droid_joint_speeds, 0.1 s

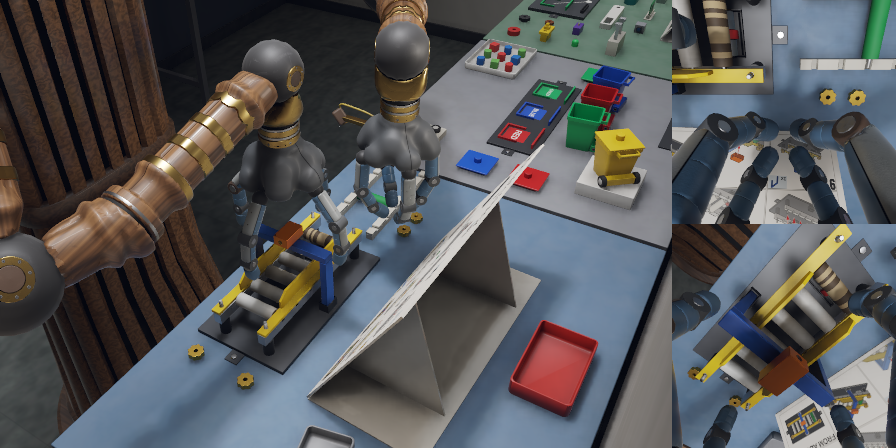R joints 42 45 -107 128 44 -105 86, 395 -15 134, 1 0 -100, 100 1 1, 165, tips 0 -92 179, 93 0 179, 0 93 179, -93 0 179. L joints 60 47 -104 122 46 -102 18, 496 151 120, 0 0 -100, -71 70 0, 24, tips 0 22 179, 21 0 178, 0 -22 178, -21 0 178. Torso joints 483. Base. Camera 917 -655 827, -43 64 -63, 84 54 -3

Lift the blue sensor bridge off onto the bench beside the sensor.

[-0.04, 0.13, -0.13, -0.05, 0.03, 0.19, 0.10, 0.27, 0.000, 0.024, 0.000, -0.034, 0.000, 0.000, 0.000, -0.042, 0.000, 0.034, 0.000, 0.000, -0.01, 0.01, 0.02, 0.02, 0.02, -0.02, 0.01, 0.88, 0.000, 0.000, 0.000, 0.000, 0.000, 0.000, 0.000, 0.000, 0.000, 0.000, 0.000, 0.000, -0.012, 0.000, 0.000, 0.00]
